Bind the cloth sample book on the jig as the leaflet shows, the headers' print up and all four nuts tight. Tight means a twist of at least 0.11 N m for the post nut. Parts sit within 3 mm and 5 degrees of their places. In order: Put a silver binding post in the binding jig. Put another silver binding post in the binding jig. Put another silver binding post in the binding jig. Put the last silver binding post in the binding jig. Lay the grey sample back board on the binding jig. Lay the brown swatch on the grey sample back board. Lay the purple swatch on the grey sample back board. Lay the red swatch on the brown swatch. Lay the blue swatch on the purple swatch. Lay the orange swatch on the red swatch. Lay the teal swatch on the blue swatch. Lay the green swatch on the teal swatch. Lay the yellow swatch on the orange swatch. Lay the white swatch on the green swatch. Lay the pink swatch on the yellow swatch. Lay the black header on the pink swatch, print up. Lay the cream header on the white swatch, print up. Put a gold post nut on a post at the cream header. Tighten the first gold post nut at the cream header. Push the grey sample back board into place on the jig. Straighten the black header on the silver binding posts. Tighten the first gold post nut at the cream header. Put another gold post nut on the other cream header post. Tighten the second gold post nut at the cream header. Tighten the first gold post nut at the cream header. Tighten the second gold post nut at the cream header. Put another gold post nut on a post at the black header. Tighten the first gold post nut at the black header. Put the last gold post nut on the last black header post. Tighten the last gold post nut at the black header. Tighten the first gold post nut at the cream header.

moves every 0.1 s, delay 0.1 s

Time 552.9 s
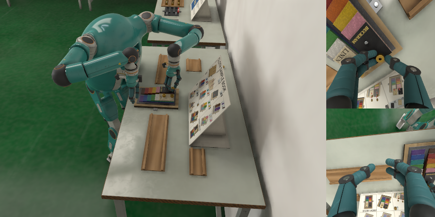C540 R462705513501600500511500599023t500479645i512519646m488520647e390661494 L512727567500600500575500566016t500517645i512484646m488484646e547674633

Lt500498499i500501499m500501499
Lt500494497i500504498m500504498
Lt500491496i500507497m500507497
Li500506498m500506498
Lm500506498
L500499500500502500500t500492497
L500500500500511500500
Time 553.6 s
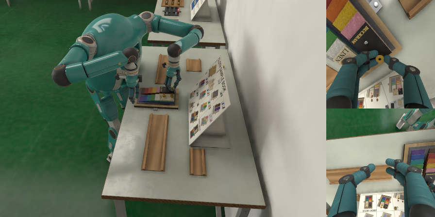C540 R462705513501600500511500599023t500479645i512519646m488520647e390661494 L512727567500600500575500566011t500515644i512487645m488487645e547674633

L501500500500522500500
L500500499500534500500i500506498
L500499499500545500500
L500499499500550500500
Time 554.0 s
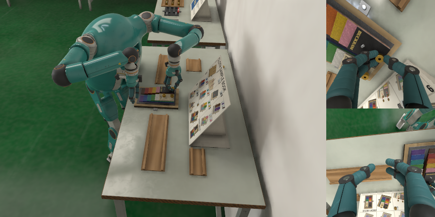C540 R462705513501600500511500599023t500479645i512519646m488520647e390661494 L512727567500600500592500539010t500514644i512487645m488488645e547674633

L500499499500550500500
L500499499500550500500
L499499499500550500500
L499499499500550500500
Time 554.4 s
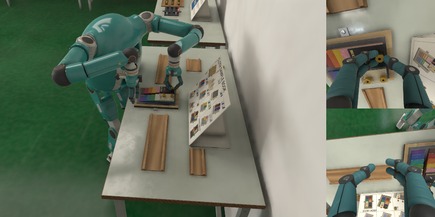C540 R462705513501600500511500599023t500479645i512519646m488520647e390661494 L512727567500600500594500465009t500514644i512487645m488488645e547674633

L499499500500550500500
L499499500500550500500
L499499500500550500500
L499499500500551500500
